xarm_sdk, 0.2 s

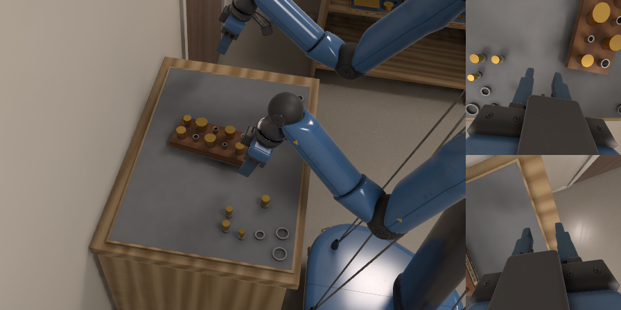R 611 -358 114, 34 -5 -94, -16 -99 0, 40. L 484 56 99, 30 -5 -95, -16 -99 0, 33. Base. Camera 435 811 1070, 7 -62 -78, -99 -16 4
right.set_servo_cartesian([610.5, -358.1, 113.8, -179.7, -19.8, -9.1])
right.set_gripper_position(360)
left.set_servo_cartesian([483.6, 55.8, 98.8, -179.8, -17.9, -9.1])
left.set_gripper_position(296)
base.move(0.0, 0.0, 0.0)

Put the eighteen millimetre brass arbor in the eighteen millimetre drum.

right.set_servo_cartesian([610.6, -358.3, 113.7, -179.7, -19.8, -9.1])
left.set_servo_cartesian([448.5, 84.8, 93.7, -179.6, -17.6, -9.1])
base.move(-0.1, 0.2, 0.0)
